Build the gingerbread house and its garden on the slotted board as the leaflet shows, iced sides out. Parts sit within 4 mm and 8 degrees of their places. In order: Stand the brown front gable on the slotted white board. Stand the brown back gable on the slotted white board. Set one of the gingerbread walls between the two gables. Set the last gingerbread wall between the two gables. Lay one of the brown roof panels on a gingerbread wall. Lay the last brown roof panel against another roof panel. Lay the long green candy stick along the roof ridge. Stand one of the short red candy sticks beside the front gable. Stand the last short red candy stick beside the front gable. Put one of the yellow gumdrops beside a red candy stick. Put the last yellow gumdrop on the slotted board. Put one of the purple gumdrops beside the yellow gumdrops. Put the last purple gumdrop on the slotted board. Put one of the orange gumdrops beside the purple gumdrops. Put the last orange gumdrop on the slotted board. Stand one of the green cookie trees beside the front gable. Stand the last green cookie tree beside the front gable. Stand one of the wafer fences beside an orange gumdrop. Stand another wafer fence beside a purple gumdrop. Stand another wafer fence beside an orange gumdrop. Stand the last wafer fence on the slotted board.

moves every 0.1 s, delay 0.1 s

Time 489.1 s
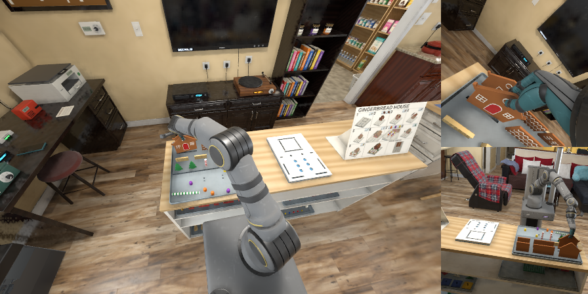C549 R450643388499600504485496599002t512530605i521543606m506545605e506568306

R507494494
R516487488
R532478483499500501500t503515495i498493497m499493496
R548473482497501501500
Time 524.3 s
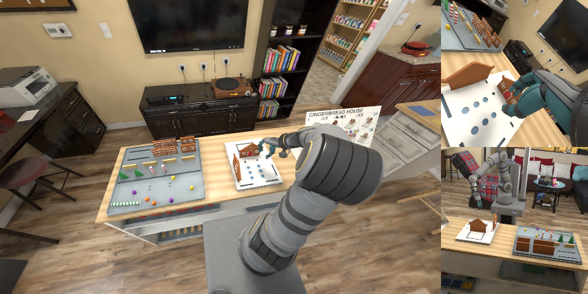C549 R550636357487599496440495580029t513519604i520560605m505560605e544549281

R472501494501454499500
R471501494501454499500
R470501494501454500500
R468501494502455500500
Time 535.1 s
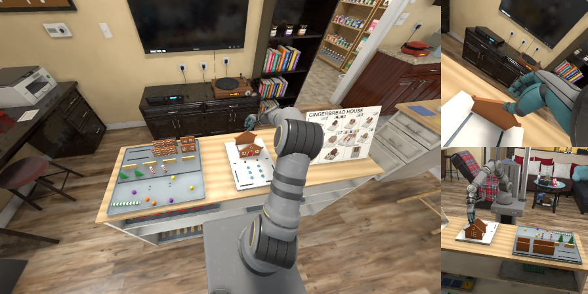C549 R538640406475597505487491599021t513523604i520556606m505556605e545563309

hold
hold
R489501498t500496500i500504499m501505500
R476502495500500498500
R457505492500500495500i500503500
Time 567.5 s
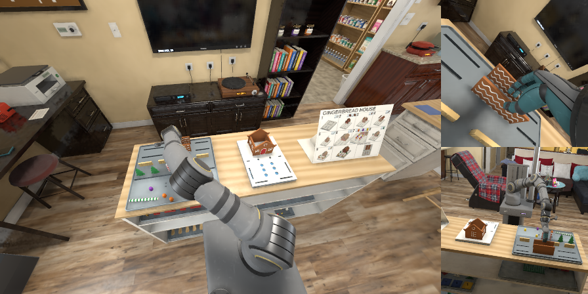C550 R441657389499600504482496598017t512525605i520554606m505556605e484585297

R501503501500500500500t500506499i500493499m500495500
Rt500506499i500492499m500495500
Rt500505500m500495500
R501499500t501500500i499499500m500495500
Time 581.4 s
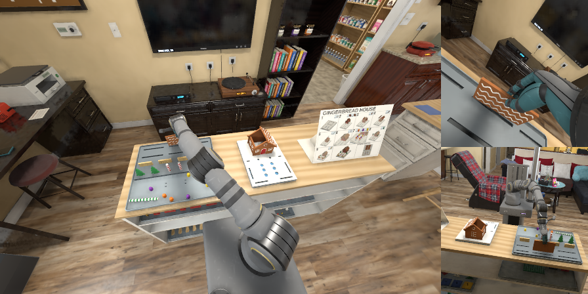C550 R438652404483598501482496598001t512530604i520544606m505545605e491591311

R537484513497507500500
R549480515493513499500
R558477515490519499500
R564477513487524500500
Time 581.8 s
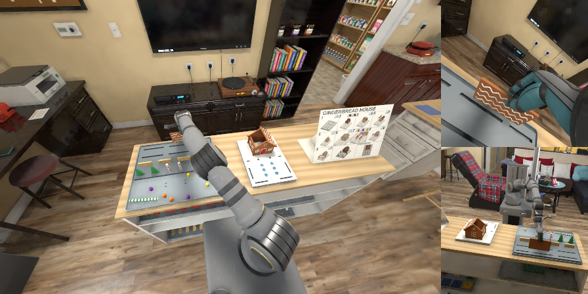C550 R447648407483599499488499599001t512530604i520544606m505545605e494588312

R567479509485527501500
R569483505484529501500
R568487502483531503500
R568489499483532504500
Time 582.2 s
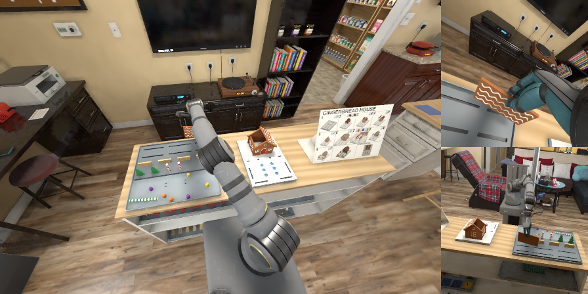C550 R467642410480597489515514598001t512530604i520544606m505545605e500584315

R568492497483532506500e519498511
R568493496483532507500
R567494495484532508500
R567494494485532510500
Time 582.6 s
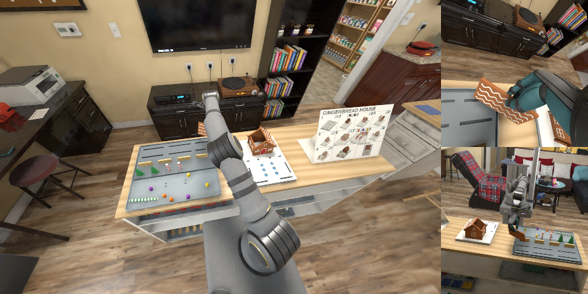C550 R491638409467592480549535580001t512530604i520544606m505545605e508583319

R568494494486532511500
R568494493487532512500
R569494492489531513500
R570494491490531514500
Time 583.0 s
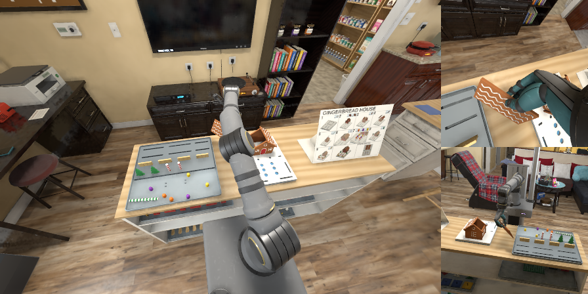C550 R509637408452585480566550556001t512530604i520544606m505545605e515582322

R571495489492530514500
R573496487493529514500
R575496485494527514500
R576495485496524513500t503514495m500495498
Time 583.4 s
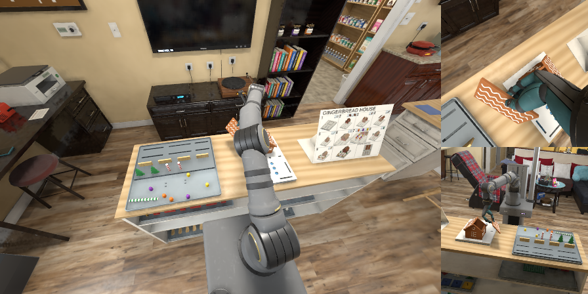C550 R531635405434575492571565527001t512530604i520544606m505545605e525579323

R574496485497519510500
R570497486498513507500
R557497488
R544498491
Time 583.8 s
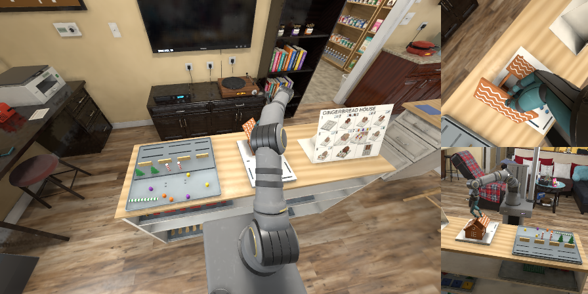C550 R554633401425566505566574508001t512530604i520544606m505545605e537578323

R527498494
R514499497500501500500
hold
hold
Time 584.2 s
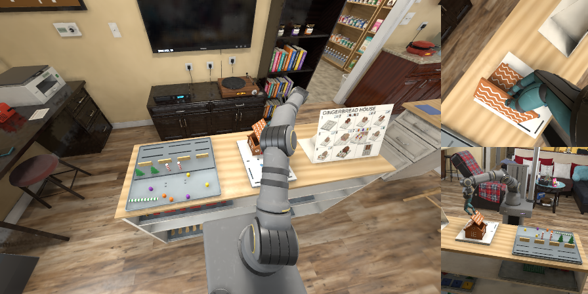C550 R565633399424565507565575506001t512530604i520544606m505545605e543579323

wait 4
R499500500
hold
hold
R499499500
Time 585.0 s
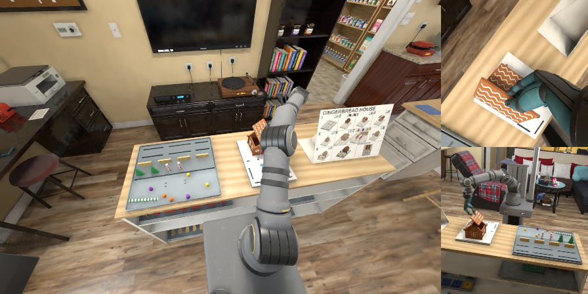C550 R565633399424565507565575506001t512530604i520544606m505545605e543579323

hold
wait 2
R499508499499500502500
R498515499498500503500e499509505
R498521499497500503500
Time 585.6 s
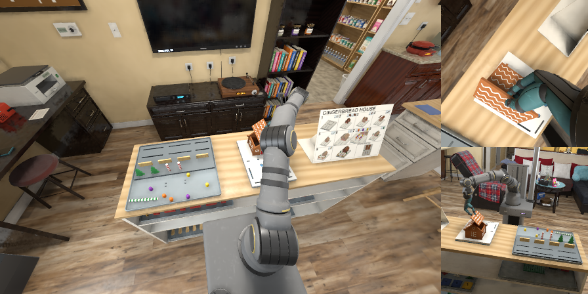C550 R564634399424564507565576505001t512530604i520544606m505545605e543579323

R498521499497499503500
R501517500
R503512500
R503508500
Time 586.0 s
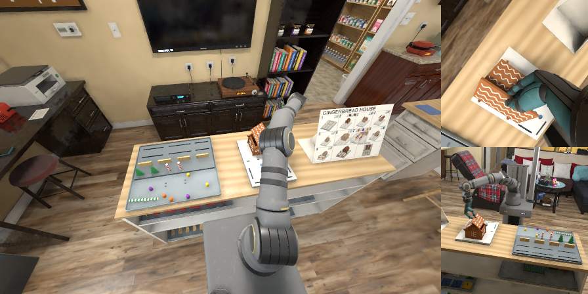C550 R564640398422562505563578504001t513530604i520544606m505545605e544582325

R503505500
hold
Rt502510497i498494498m500496498
Rt501504499i499498499m500499499
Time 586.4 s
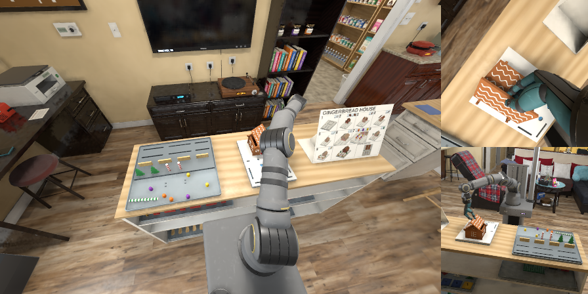C550 R565642398422562504562578504001t513530604i520544606m505545605e544584326

R501499500t500499500i500501500m500501500
Rt500499500m500502500
R502498500t500498500i500502500m500502500
R507494500t500498500i500502500m500503500
R512490499t500495500i500507500m500506500
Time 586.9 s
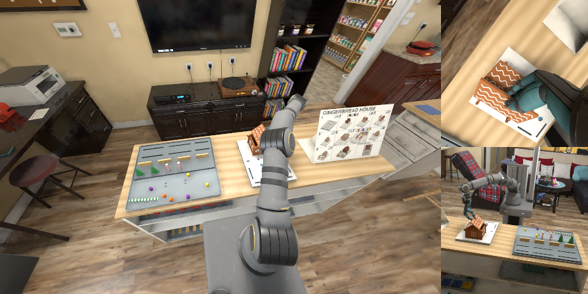C550 R565641398422562504562578504006t512528605i520546606m505547605e545584326

R511491499i500509500m500507500
Rt501498500
Ri500503500
hold
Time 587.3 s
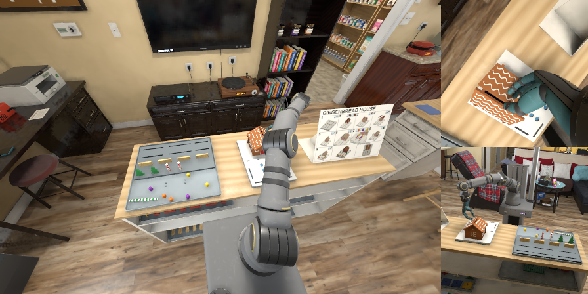C550 R568639398422562504562578504017t512524605i520554606m505554605e547585326

hold
R493492496t500498500i500502500m500502500
R483485492
R467479484500496498500
R454478478500492495500
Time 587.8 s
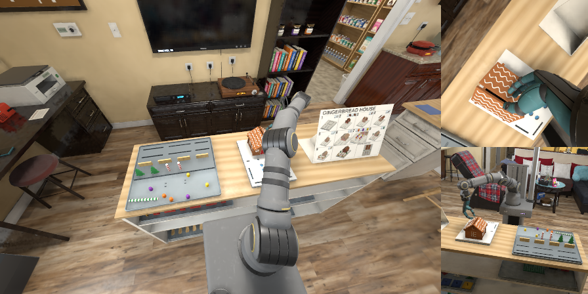C550 R567637397422562505562578504020t513523605i520556606m505556605e545582325

R441482472500486492500
R433489467500483490500
R429497465501479489500
R428503464502478488500
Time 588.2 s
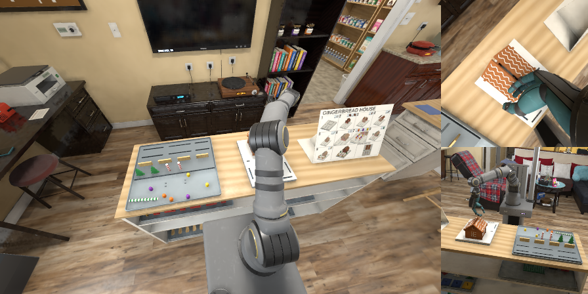C550 R550632389426567496567574512022t513522605i520556606m505557605e531569317

R429507464502476488500e464473457
R429509465503475487500
R430511466504475487500
R430513466505474487500
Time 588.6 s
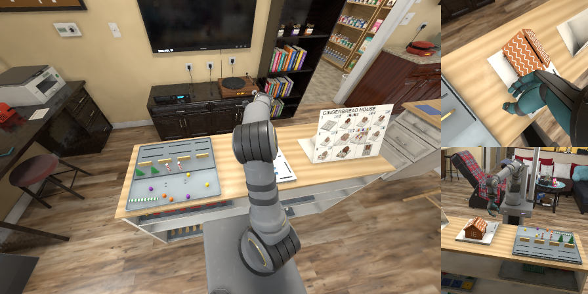C550 R528634378439577482571564531022t513522605i520556606m505557605e519559303

R431513466506474488500
R431513466508474488500
R432514466509474489500
R432514466509473489500
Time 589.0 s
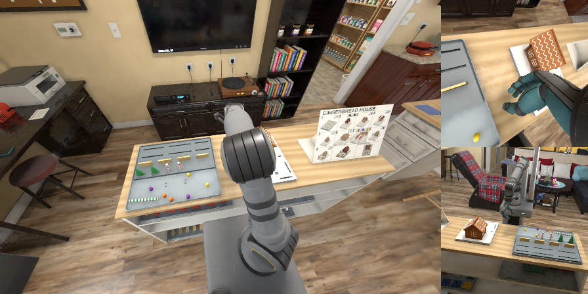C550 R506638367457586472567551554022t513522605i520556606m505557605e514555291

R432515466510473490500
R431515466511473490500
R432516465511474491500e478504475
R432516465512474492500e475507474
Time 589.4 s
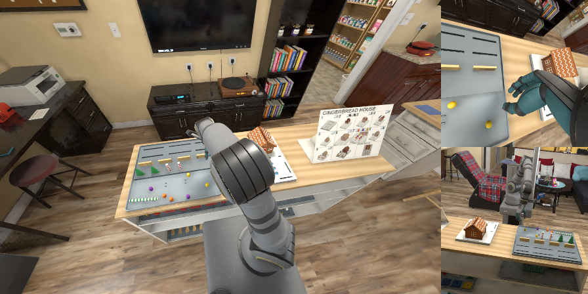C550 R485643356476593472553536577022t513522605i520556606m505557605e510554282

R432516464512475494500
R432516464512475495500
R432517463512476496500
R431518463512477497500
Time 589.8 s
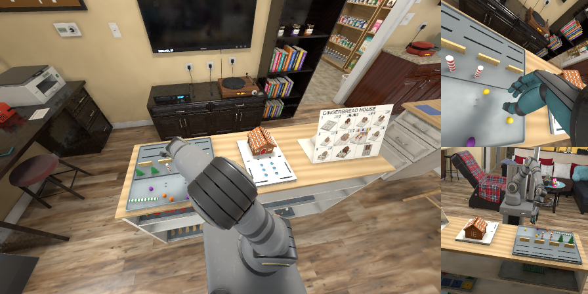C550 R464648345491598481531521593022t513522605i520556606m505557605e502556274

R430519461512479497500
R429520461511480498500
R428522460510482499500
R428524461508484500500
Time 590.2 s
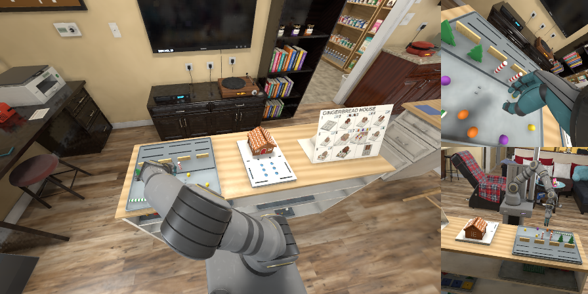C550 R442654334499600492509508599022t513522605i520556606m505557605e492563266

R432525463506489500500
R438525467
R450521474
R463517481500498501500
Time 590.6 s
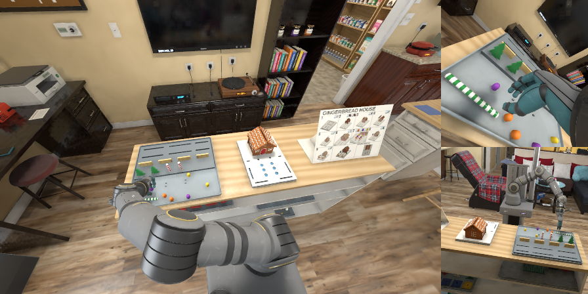C550 R420662322500600500495500600022t513522605i520556606m505557605e482575261

R478510489500499501500
R490505495
hold
hold
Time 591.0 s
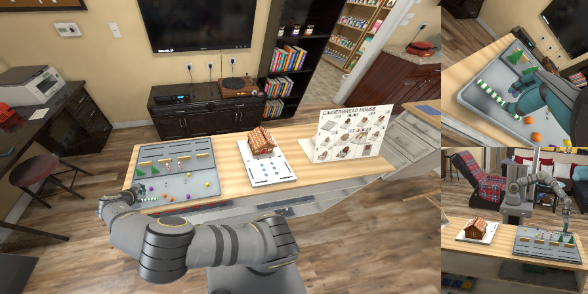C550 R410666317500600500494500600022t513522605i520556606m505557605e477583260

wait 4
R501499501
R502499502
hold
hold
R501499501
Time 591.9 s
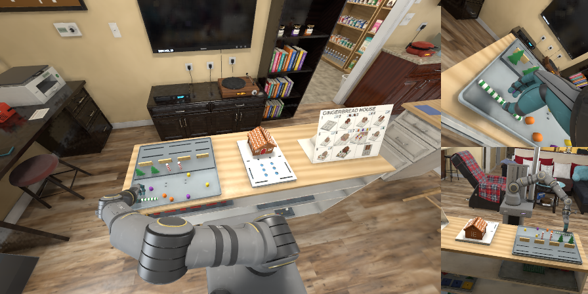C550 R410666317500600500493500600022t513522605i520556606m505557605e477583260

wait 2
R500508500500497500500
R500518500500495500500t500504500i500496500m500497500
R500524500t500506500i500493500m500495500
R501524500500497500500m500495500
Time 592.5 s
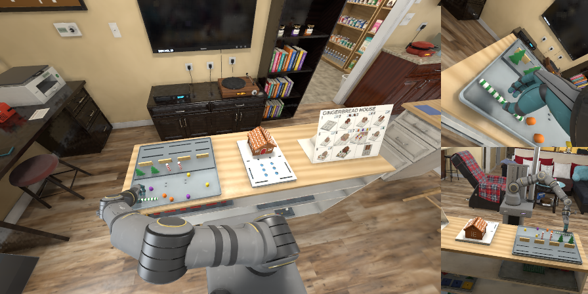C550 R410668317500600501491499600020t513523605i520555606m505556605e477584260

R501517500t500505500i500493500m500495500
Rt500505500i500495500m500495500
R501504501t500500499i500499499m500495500
Rt500503499i499496499m500499499
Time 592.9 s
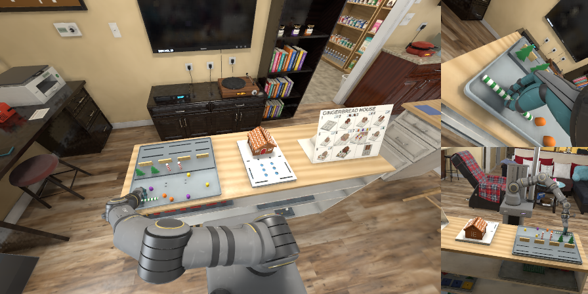C550 R410674317500600501489499599009t513528605i521549606m505550606e476587260

Rt501508497i499494498m500498498
Rt501513497i499493498m500497498
R501500500499500500500t501513496i499493497m500496498
R501497500
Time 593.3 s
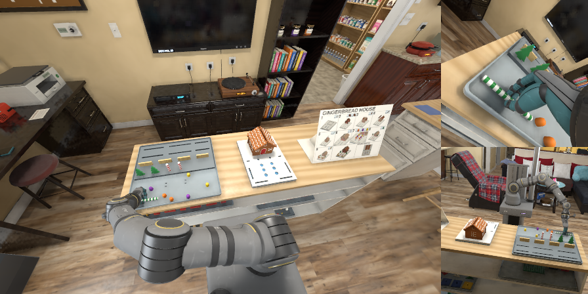C548 R409677320500600501489499599008t513528604i521548606m505549605e474589262

R501492501
R501487501
R502484501
R501485501
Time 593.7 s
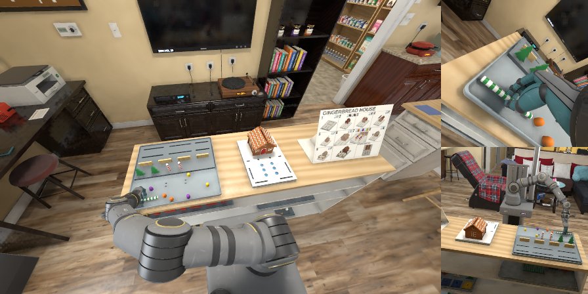C550 R410673317500600500489500599007t512529604i521547606m505549605e476585261

R501489501
hold
hold
hold
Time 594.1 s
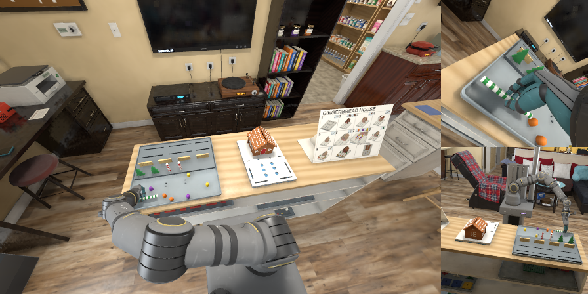C550 R410669317500600500489500599007t512529604i521547606m505549605e477583261

hold
R508493507
R517486514
R531477525500503500500t503512496i498493498m499495498
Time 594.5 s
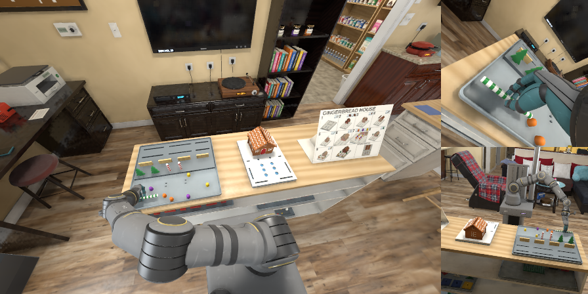C550 R411668318500600500489500599007t512529604i521547606m505549605e477583261

R543472533500506500500
R555471539500511500500
R563472542500515500500
R569476542500519500500
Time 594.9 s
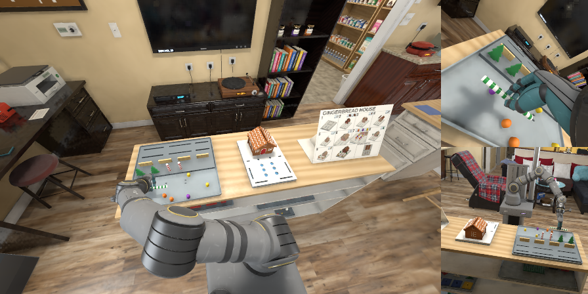C550 R424660328499600500496500600007t513529604i521548606m505549605e483574262

R571479540500521500500
R572482539500523500500
R572484538500525500500
R572485538500527500500
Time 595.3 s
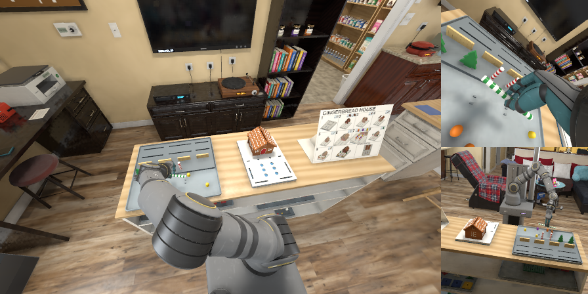C550 R446653341499600500518500598007t513529604i521548606m505549605e489565265

R572487537500528500500
R571488536500528500500
R571489536500529500500
R571489535500529500500
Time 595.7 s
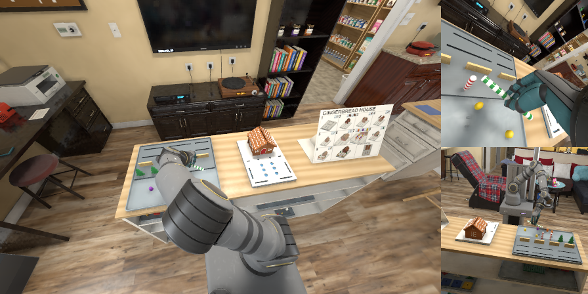C550 R468649353498600501547500588007t513529604i521548606m505549605e493562269

R571489535500529500500e501502521
R571489535500529500500
R571489535500529500500
R571489535500529500500
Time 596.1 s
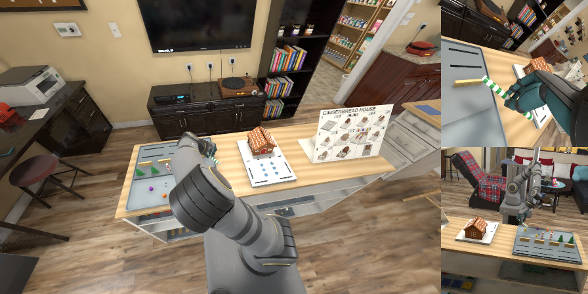C550 R491646364498600501572500569007t513529604i521548606m505549605e494562276

R571489535500528500500
R572489535500527500500
R573489536500526499500
R575489536500525499500
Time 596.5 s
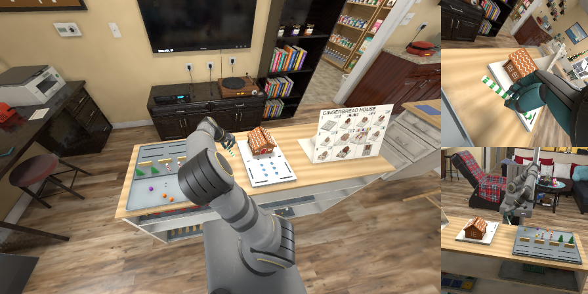C550 R513642375499600501590501544007t513529604i521548606m505549605e495564286

R575489536500523500500
R576490537500521500500
R577490537501519500500
R575492536501514500500
